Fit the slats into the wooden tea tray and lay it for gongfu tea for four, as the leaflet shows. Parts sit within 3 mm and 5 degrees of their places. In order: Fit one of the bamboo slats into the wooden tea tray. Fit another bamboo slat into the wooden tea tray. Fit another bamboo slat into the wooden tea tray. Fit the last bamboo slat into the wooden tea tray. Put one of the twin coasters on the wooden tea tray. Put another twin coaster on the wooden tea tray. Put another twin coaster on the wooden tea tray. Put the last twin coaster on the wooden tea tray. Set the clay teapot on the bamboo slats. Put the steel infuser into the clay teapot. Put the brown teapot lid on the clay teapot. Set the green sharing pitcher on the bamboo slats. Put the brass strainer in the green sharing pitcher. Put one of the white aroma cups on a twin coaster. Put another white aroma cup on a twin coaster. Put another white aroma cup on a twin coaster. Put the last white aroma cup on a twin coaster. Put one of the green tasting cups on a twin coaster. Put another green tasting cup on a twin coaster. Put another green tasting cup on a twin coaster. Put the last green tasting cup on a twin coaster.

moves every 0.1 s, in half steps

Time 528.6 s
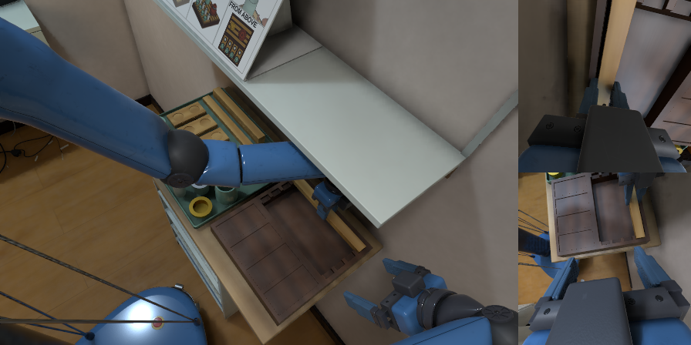C555 R557657300463577552581499559094e504614246 L551688352502600500419502441023e473619340

L497524497
L497516497
L499510496497500503500
L499502498
L499498498
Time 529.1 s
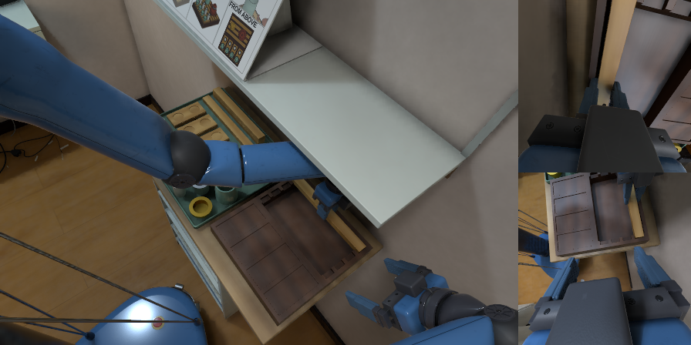C555 R558658300463577552581499559094e504614246 L551688352501600499419500441023e472619340

L499496498
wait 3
L498498501500500500505
L498500501
hold
hold
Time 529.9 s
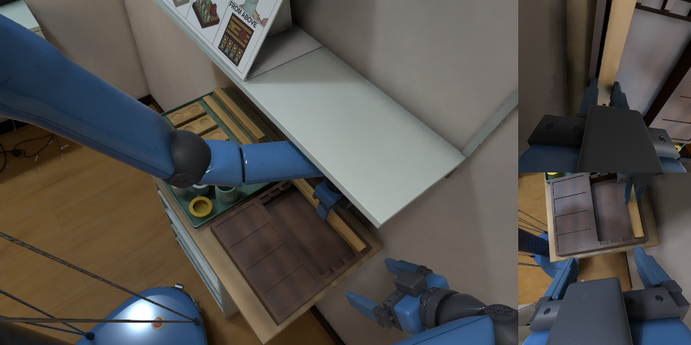C555 R559658300463576552581499559094e504614246 L551687352500600499419500441023e472619340

hold
hold
hold
L500500500500498500515
L500500500500498500508
hold
